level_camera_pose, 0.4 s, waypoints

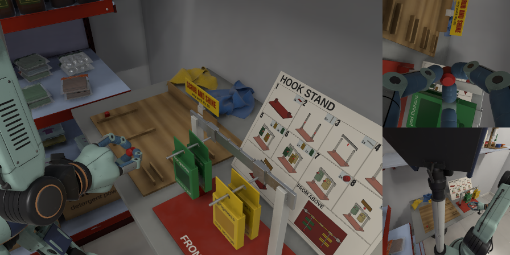R -154 467 573, 41 35 84, 57 -82 6, 13, tips 0 -13 147, 15 7 147, -10 10 147. Base. Camera 672, -2 58 82, 100 4 0
R461617393541535584557418506013t500500500i500500500m500500500 B500500500

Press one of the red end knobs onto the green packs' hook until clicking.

R465614383566514574557427463000t500510495i494497498m511489493
